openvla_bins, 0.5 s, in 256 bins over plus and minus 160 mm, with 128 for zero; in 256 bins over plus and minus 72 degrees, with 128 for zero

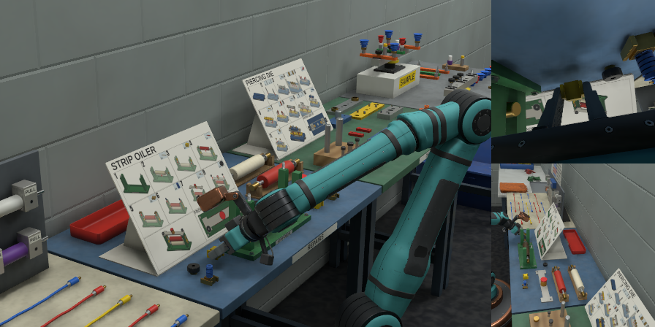R -68 219 1942, -63 49 60, -53 28 -80, 30. Base. Camera 1724, 0 -94 -34

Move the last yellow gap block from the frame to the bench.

128 129 128 128 128 128 0 128 128 128
